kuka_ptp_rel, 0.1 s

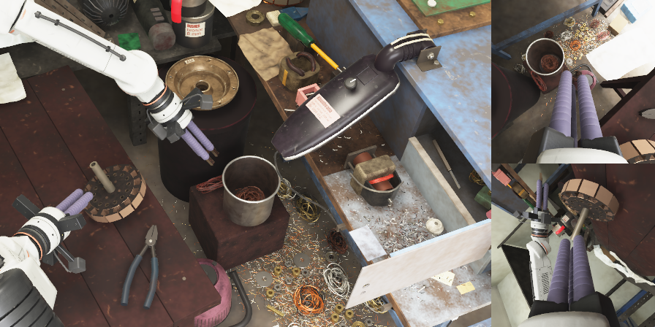R joints 133 15 43 136 -16 60 25, 521 103 551, 68 64 -35, -17 -33 -93, 9. L joints 128 19 18 82 12 -24 -25, 809 182 489, 49 -38 -78, -34 -91 23, 13. Torso joints 240. Camera 408 -729 1723, 30 54 -79, 92 -39 9

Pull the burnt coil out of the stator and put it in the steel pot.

R: PTP_REL {A1 -0.05, A2 -0.06, A3 0.01, A4 -0.06, A5 -0.01, A6 0.02, A7 -0.01}
R: GRIP(0.0)
L: PTP_REL {A1 -3.47, A2 -0.32, A3 0.74, A4 -3.52, A5 1.15, A6 0.99, A7 1.15}
L: GRIP(0.1)
